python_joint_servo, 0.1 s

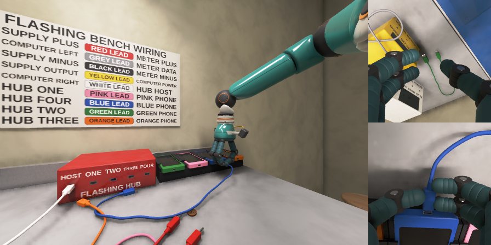R joints 54 117 -51 114 110 -63 -63, 367 -474 36, -2 5 -100, 20 98 5, 7, tips 0 -13 129, 12 10 130, -12 11 130. L joints 102 129 -58 127 -68 91 144, 336 436 235, 19 9 -98, -44 90 0, 24, tips 0 21 146, 12 -20 147, -12 -20 147. Torso joints 406. Base. Head -45 0. Camera 162 -64 187, 71 -71 0, -71 -71 0
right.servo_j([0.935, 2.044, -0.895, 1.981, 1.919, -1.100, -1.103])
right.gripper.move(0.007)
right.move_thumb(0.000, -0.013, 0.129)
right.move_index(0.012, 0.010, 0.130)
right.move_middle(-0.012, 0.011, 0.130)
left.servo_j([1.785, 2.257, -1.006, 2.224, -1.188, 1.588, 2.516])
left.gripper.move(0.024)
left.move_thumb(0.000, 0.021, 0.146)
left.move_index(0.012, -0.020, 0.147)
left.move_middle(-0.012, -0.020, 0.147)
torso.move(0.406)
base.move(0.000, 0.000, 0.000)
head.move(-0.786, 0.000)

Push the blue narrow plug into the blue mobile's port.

right.servo_j([0.938, 2.031, -0.887, 1.965, 1.916, -1.113, -1.105])
right.gripper.move(0.000)
right.move_thumb(0.000, -0.006, 0.125)
right.move_index(0.012, 0.005, 0.128)
right.move_middle(-0.012, 0.004, 0.127)
left.servo_j([1.785, 2.256, -1.006, 2.223, -1.189, 1.588, 2.517])
left.move_index(0.012, -0.019, 0.147)
